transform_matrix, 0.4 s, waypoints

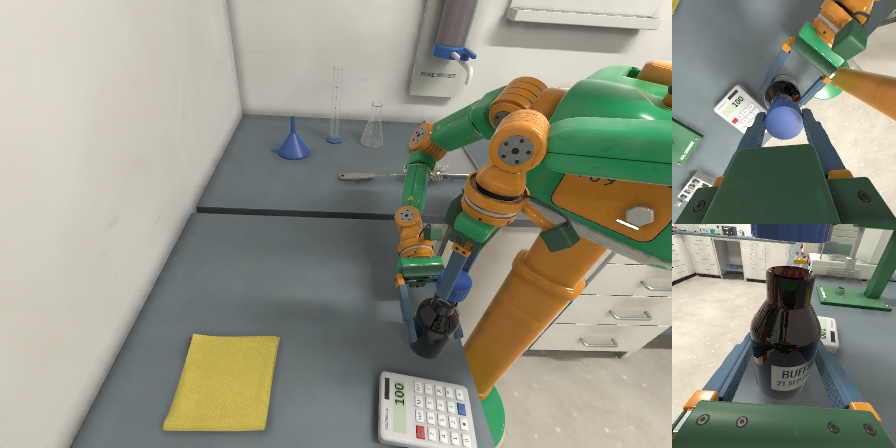R 328 -99 918, 62 73 -28, 76 -65 -2, 69. L 318 -109 1043, 0 0 -100, -100 -1 0, 46. Camera 676 -35 1416, -56 -50 -66, -70 71 6
right matrix: 0.196 0.760 0.619 0.328 0.196 -0.649 0.735 -0.099 0.961 -0.023 -0.276 0.918; gripper: 0.069
left matrix: 0.007 -1.000 0.000 0.318 -1.000 -0.007 -0.001 -0.109 0.001 0.000 -1.000 1.043; gripper: 0.046

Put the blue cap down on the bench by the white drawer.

right matrix: 0.193 0.761 0.620 0.326 0.193 -0.649 0.736 -0.099 0.962 -0.022 -0.272 0.956; gripper: 0.060
left matrix: 0.003 -1.000 0.000 0.317 -1.000 -0.003 0.001 -0.109 -0.001 0.000 -1.000 1.081; gripper: 0.036
